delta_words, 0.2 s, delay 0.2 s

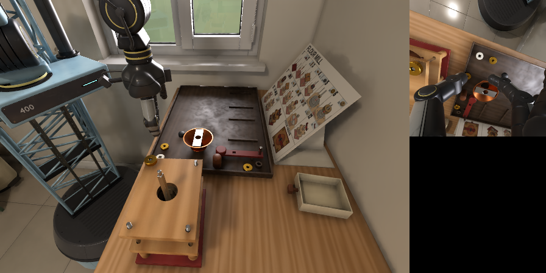R -152 337 452, 0 100 0, -18 0 98, 40, tips 0 -33 176, 30 125 157, 0 31 178, -30 125 157. Camera 1364, -2 66 75, 100 3 0

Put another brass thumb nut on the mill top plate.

R left 3 down 23 away 19 cw 16 open 1t500499500i500500500m500500500r500499501
